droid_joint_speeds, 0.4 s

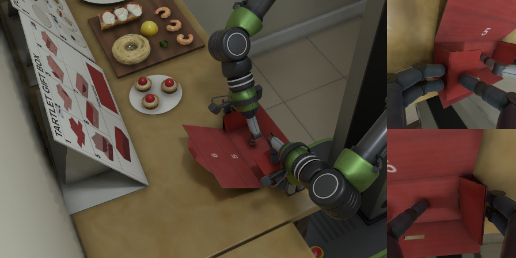R joints -24 -12 84 41 -61 97, 329 -42 16, 0 -2 -100, 1 -100 2, 69, tips 0 -45 142, 12 41 143, -12 41 143. L joints 16 -10 74 67 -96 60, 327 114 45, -1 -54 -84, 0 -84 54, 19, tips 0 19 130, 12 -17 131, -12 -17 131. Torso joints 816. Base. Camera 723 640 1014, -23 -58 -78, -90 44 -7

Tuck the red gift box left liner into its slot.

[0.00, 0.00, 0.00, 0.00, 0.00, 0.00, 0.57, 0.000, 0.006, -0.001, 0.000, 0.000, 0.000, 0.000, 0.000, 0.000, -0.43, -0.15, 0.38, -0.41, 0.49, 0.42, 0.86, 0.000, -0.003, 0.000, 0.000, 0.000, 0.000, 0.000, 0.000, 0.000, 0.000, 0.000, 0.000, 0.000]
